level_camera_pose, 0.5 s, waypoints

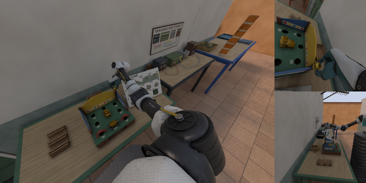R -201 570 595, 0 100 1, -100 0 -7, 13, tips 16 28 125, 15 65 126, 7 45 69, -10 42 62, -22 41 56. Base. Head -46 46. Camera 784, 0 72 69, 100 0 0
R450642399500600501400500493013t500500500i500500500m500500500r500500500l500500500 B500500500 E500500

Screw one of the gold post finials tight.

R450642398501600501400501493014t486500500i514499500m500500499l501500499
